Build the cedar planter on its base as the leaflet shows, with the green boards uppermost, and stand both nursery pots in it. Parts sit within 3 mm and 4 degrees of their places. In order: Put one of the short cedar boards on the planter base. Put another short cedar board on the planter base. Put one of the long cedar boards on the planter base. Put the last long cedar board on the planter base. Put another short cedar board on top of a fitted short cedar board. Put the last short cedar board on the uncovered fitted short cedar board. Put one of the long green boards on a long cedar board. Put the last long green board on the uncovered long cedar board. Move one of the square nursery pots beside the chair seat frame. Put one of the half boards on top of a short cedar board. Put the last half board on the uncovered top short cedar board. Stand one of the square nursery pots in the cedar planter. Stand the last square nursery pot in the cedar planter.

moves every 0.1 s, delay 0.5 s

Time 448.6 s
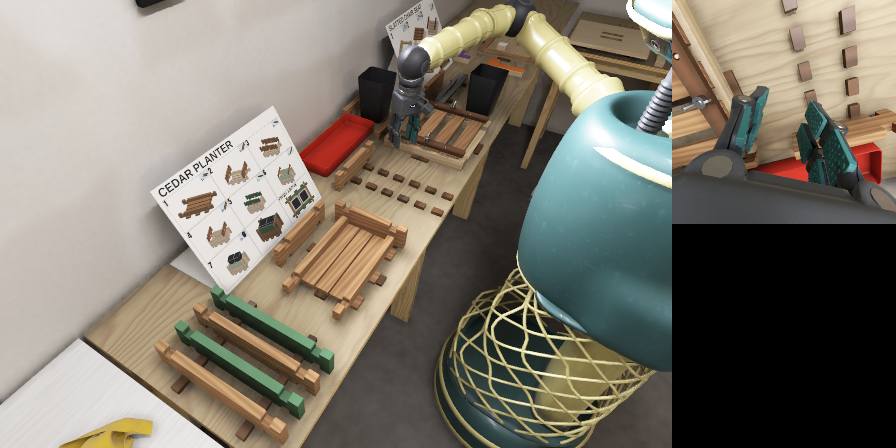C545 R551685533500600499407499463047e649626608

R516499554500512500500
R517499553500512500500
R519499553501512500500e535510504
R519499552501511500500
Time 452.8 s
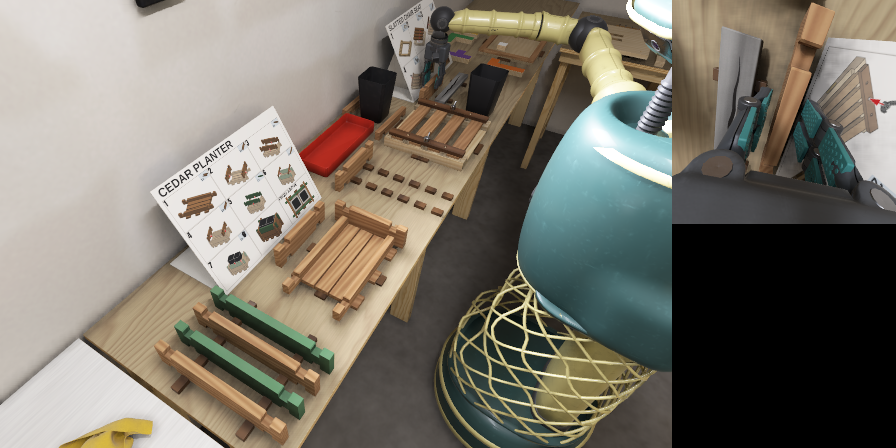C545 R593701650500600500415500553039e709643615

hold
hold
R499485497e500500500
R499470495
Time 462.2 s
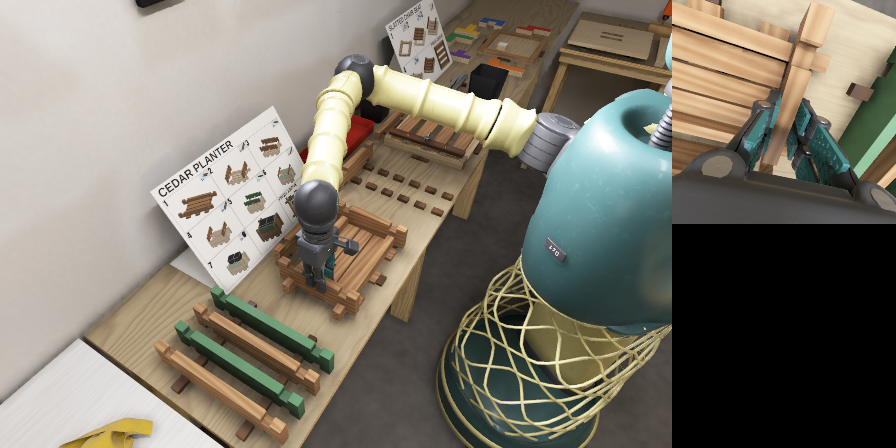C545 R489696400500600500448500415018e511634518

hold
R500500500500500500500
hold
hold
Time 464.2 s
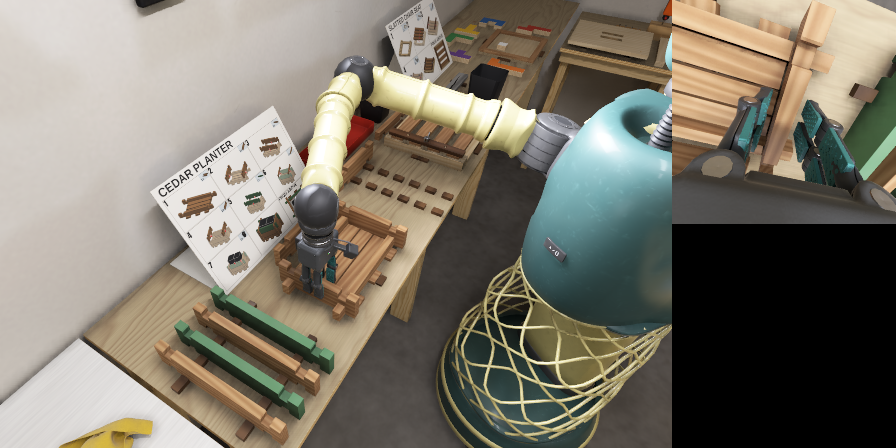C545 R489698400500600500448500415039e511635518

R478497452e490500450
R477499452e491503448
R477499452
R477499452
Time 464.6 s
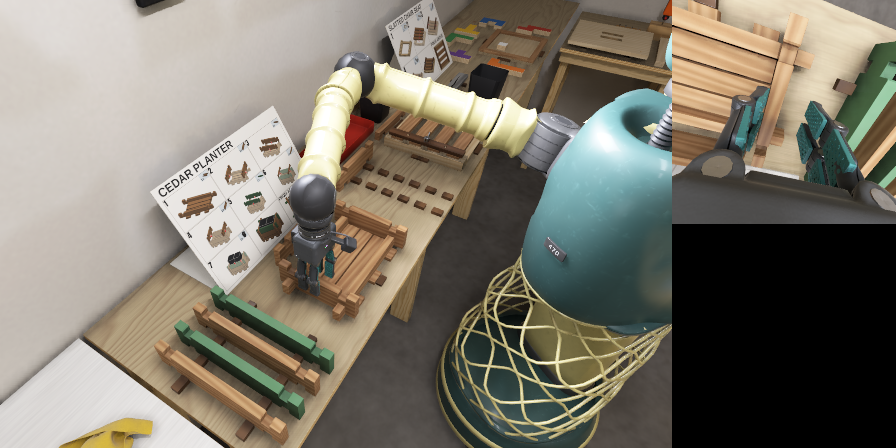C545 R487689395500600500448500415047e510630513

R481502458
R485506467
R491505482
hold
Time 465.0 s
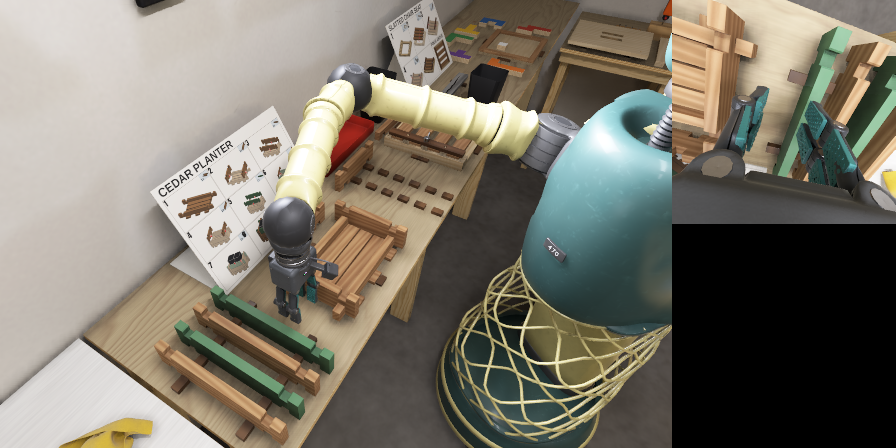C545 R476686373501600500448501415047e506629486

R500500500
hold
hold
hold
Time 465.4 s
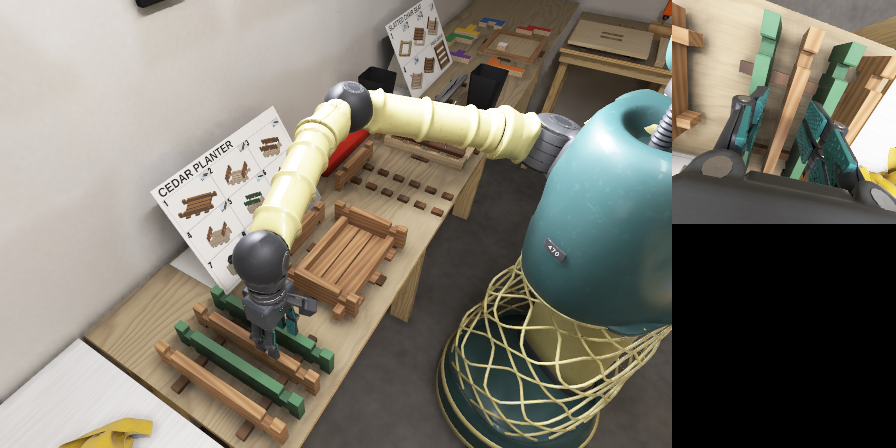C545 R469687357501600500448501415047e505630472

R501510501500500500492
R501522502
R500528502
R500527501
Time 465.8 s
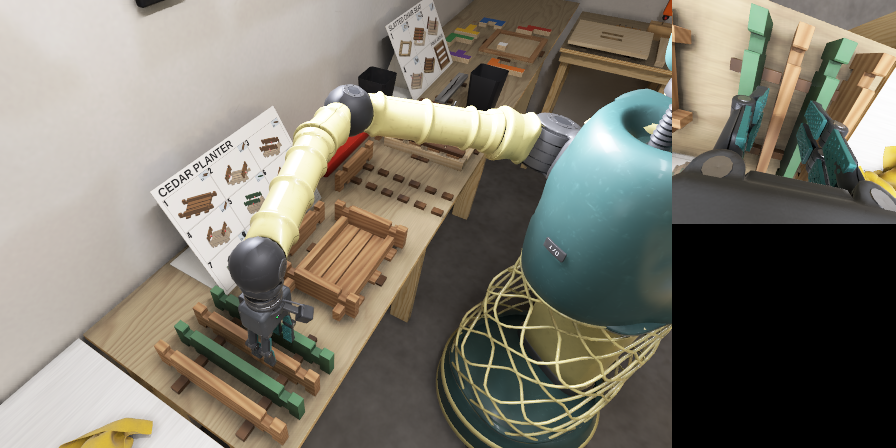C545 R468688356500600500448500415047e505630470

R500521500
R500514500
R500507500
hold
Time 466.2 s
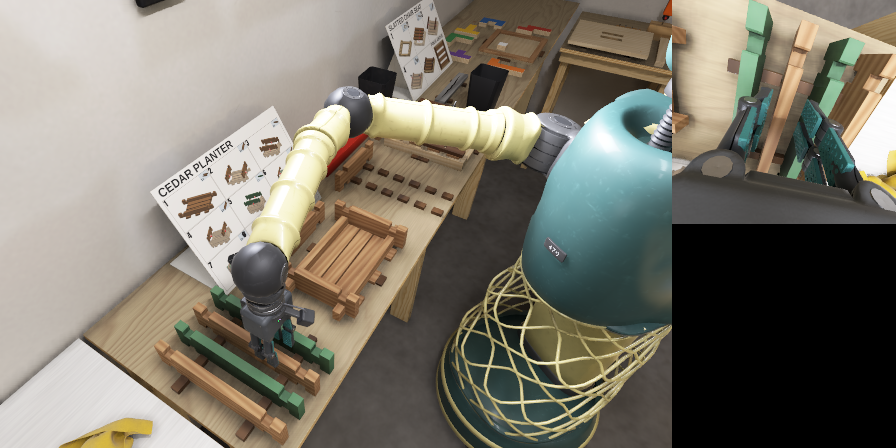C545 R469693356500600500448500415039e505633471

hold
R501499500500500500461
hold
hold
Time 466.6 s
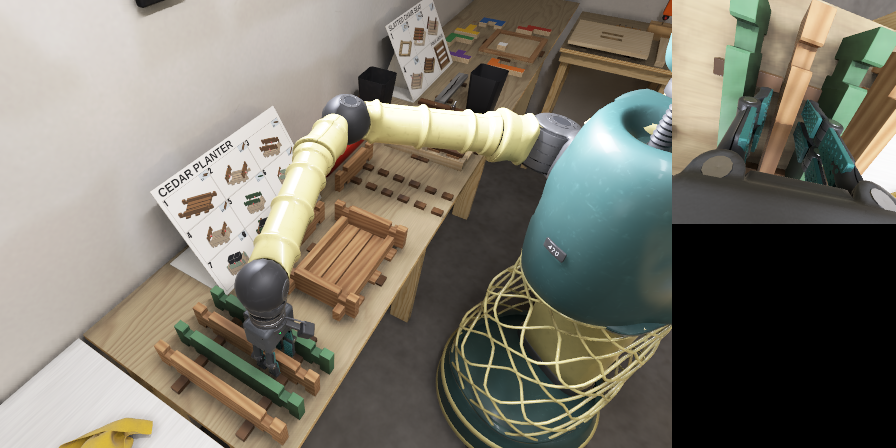C545 R468703356500600500448500415039e504637471

hold
R500500500
hold
hold
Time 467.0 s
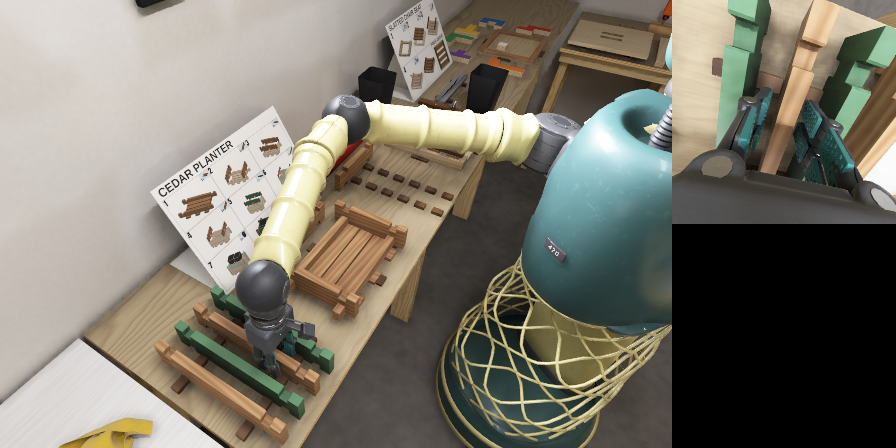C545 R468703357500600500448500415025e504637471

hold
R501484501
R501468502500501500500
R502457504500503500500e503483504
R502458507500505500500
R502467513501509500500
R504477521501514500500
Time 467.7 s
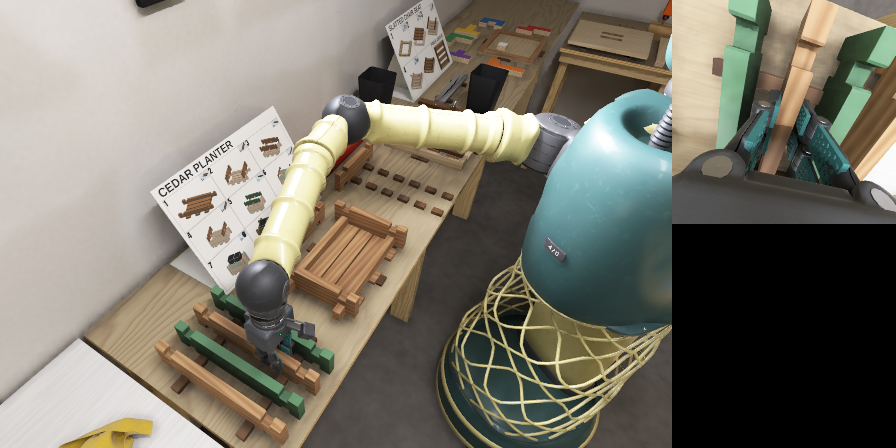C545 R468702357500600500448500415019e504636471

R506486530500519500500
R507490537500524500500
R508493540500527500500
R510494540501527500500
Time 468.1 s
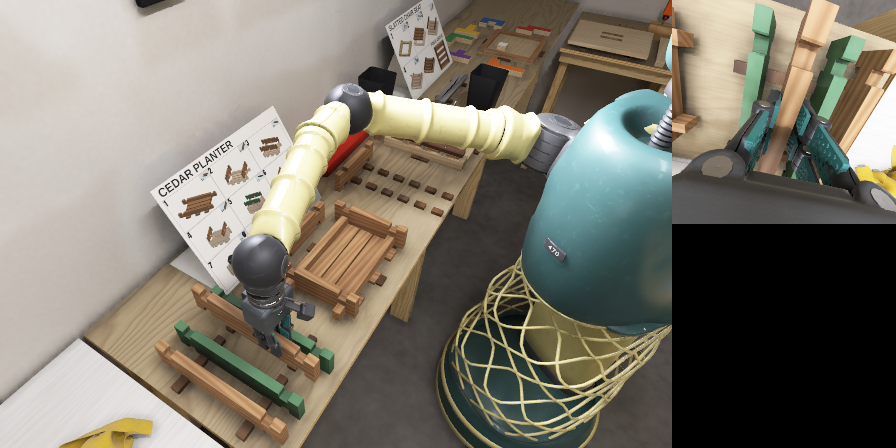C545 R469685359500600500442500418019e506628475

R509494541501527500500
R508494542500528499500e508498541
R508496543500528499500
R509497543501527500500
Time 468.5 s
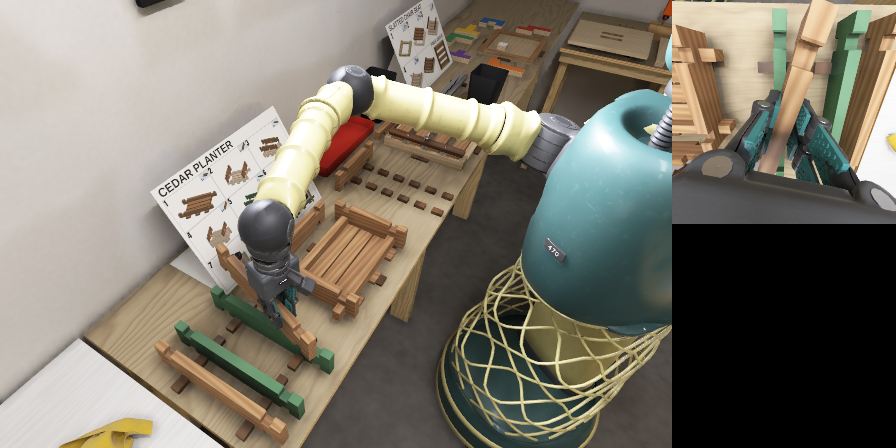C545 R471680371500600500423500437019e507625486

R509497541501527500500
R509495540501528499500
R509495538501527499500
R508496536501526499500
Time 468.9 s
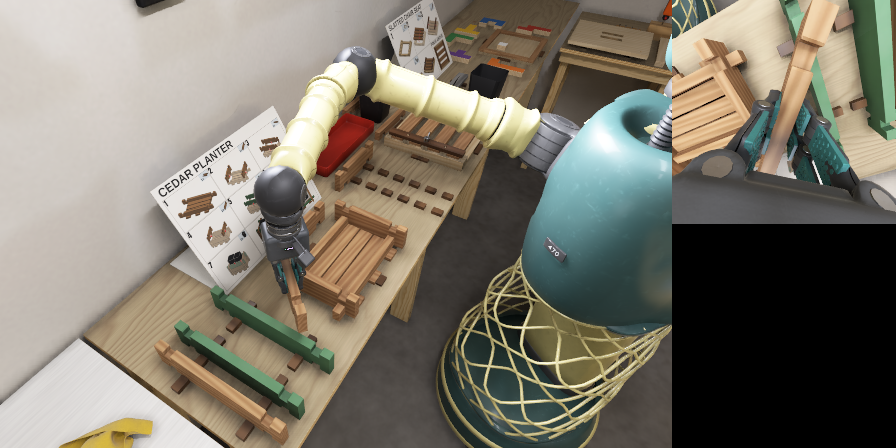C545 R475677389500600499403499474019e510622504

R506499531501522500500e512504528
R505504525501517500500
R504514517501510499500
R502519509500505499500
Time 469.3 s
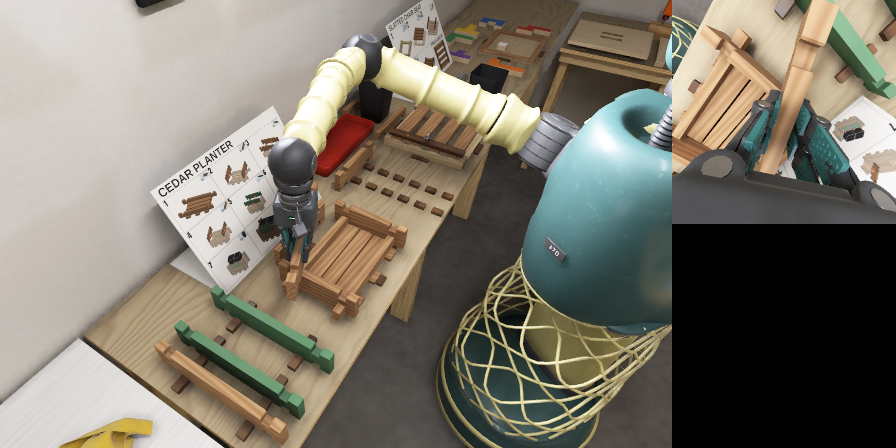C545 R479676407500600499401500516019e516621522

R501514503501503500500
hold
R501499499
hold
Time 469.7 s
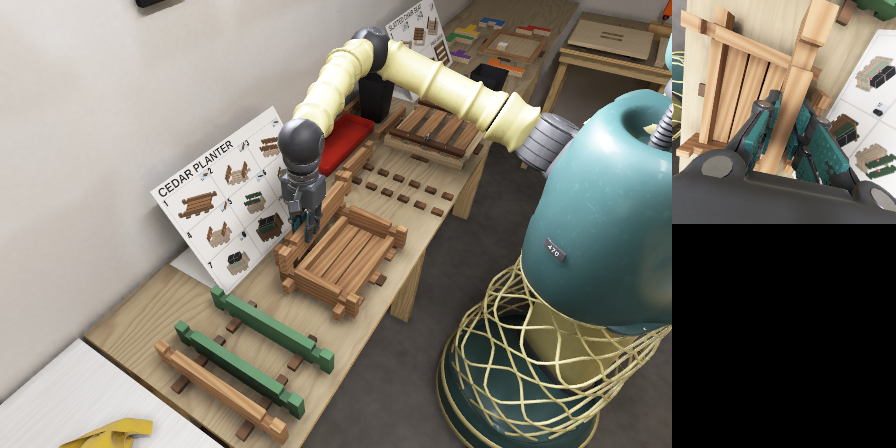C545 R482677422499600500413500550019e522623536

hold
hold
R501500499
R500502499
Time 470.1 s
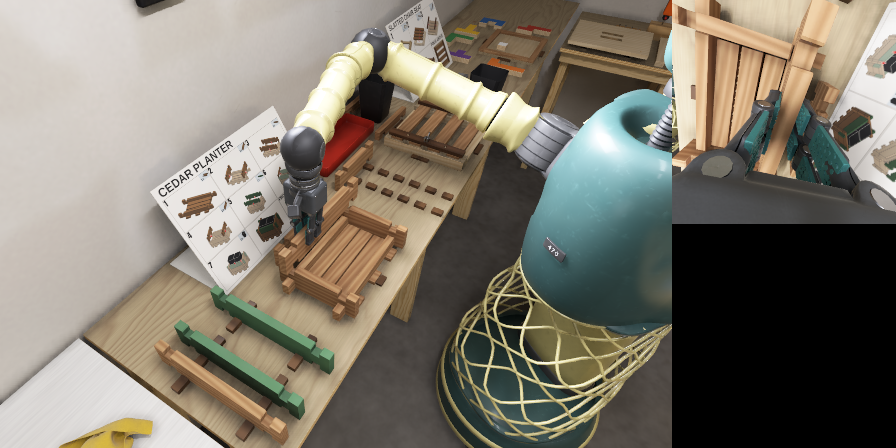C545 R482681424500600500415500553019e522624537

R500504499500499500500
R500504499
R500504499
R500505499
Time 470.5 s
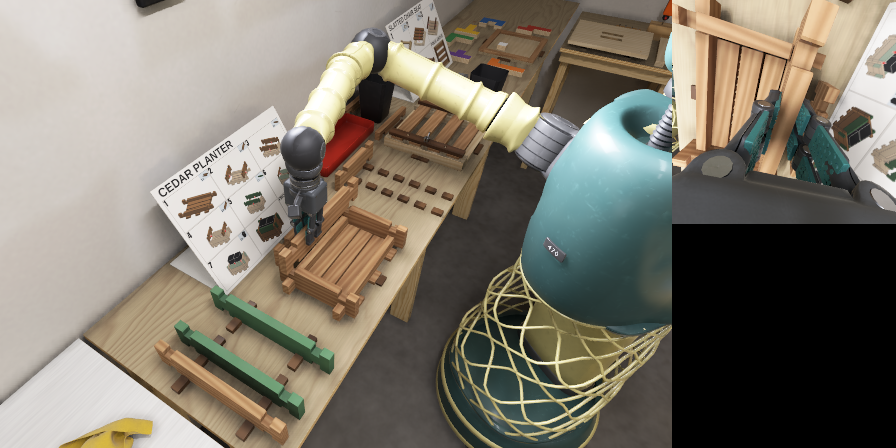C545 R482682424500600500415500553019e522624537

R500505499
R500505499
R501505500
R501505500
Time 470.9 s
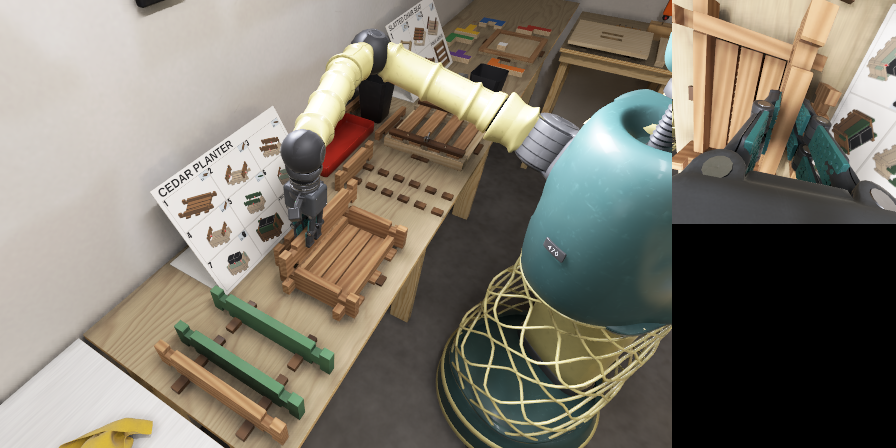C545 R482683423500600500415500552019e522625537

R500505499
R500505499
R501505499
R501505500
